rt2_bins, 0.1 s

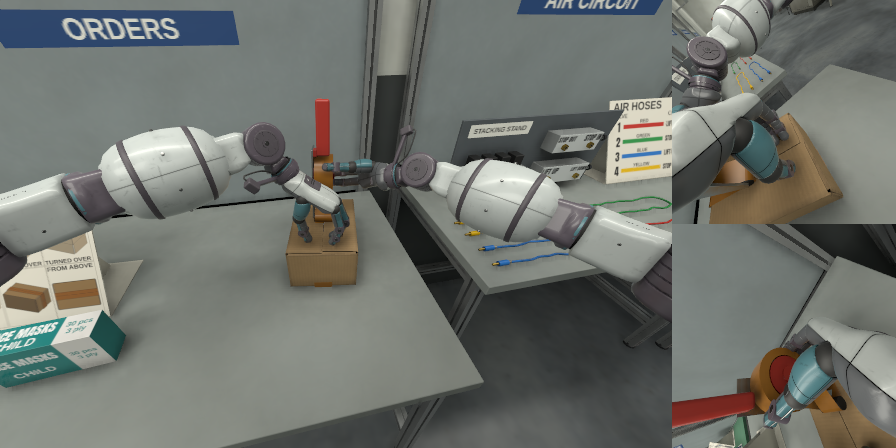R 898 17 233, 2 100 1, 78 -1 -62, 107, tips 21 -11 153, 30 120 156, 6 113 155. L 729 38 145, 0 1 -100, 2 100 1, 39, tips 21 -28 153, 30 -88 155, 6 -88 154. Base. Head 0 38. Camera 236 0 567, 79 0 -61, 0 -100 0

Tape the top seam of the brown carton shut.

0 125 128 128 128 128 128 58 128 128 128 128 128 128 128 128 128 128 128 128 128 128 128 158 128 128 128 128 128 128 128 128 128 128 128 128 128 128
